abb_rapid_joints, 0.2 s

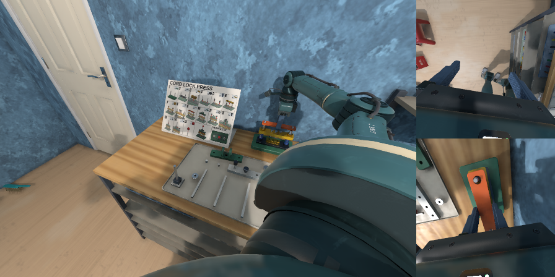R joints 32 85 -29 54 84 -91 -59, 323 -719 963, 0 0 -100, 43 -90 0, 30. L joints 98 75 -79 129 94 -99 63, 365 300 1076, 17 3 -98, 17 -99 0, 110. Torso joints 416. Base. Head -42 38. Camera 93 -58 1357, 58 -53 -62, -67 -74 0
T_ROB_R: MoveAbsJ [32.2,85.1,-28.6,54.1,84.4,-90.6,-59.1], vmax, fine, tool0;
T_ROB_R: g_MoveTo 29.7;
T_ROB_L: MoveAbsJ [97.5,74.9,-78.7,128.6,94.2,-98.9,63.5], vmax, fine, tool0;
T_ROB_L: g_MoveTo 109.5;
Set_torso [416.4];
Set_base [0.0,0.0,0.0];
Set_head [-42.0,38.1];

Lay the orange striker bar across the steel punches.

T_ROB_R: MoveAbsJ [31.6,85.2,-28.8,54.2,84.9,-90.0,-59.0], vmax, fine, tool0;
T_ROB_R: g_MoveTo 0.0;
T_ROB_L: MoveAbsJ [97.5,74.9,-78.7,128.6,94.2,-98.9,63.4], vmax, fine, tool0;
Set_base [0.0,-0.1,0.0];
Set_head [-41.9,38.1];
